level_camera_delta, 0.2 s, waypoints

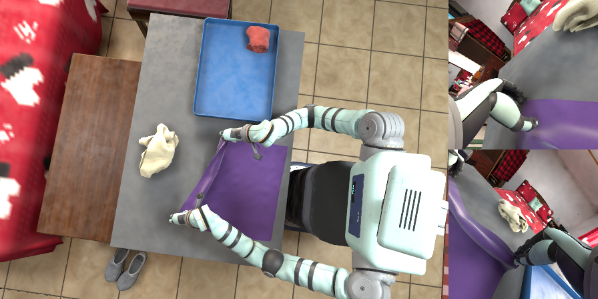R 5 1136 179, -20 98 3, -97 -20 16, 0, tips 13 33 106, 19 42 106, 3 43 107. L -170 1220 -118, -1 100 0, 98 1 22, 40, tips 13 -13 104, 17 -66 105, 3 -66 106. Base. Camera 2034, 0 99 12, 100 0 0

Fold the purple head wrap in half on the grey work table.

R500500500500500500501t501518494i498491496m501494497 L500504499499500501499t500500500i500500501m500500500 B500500500
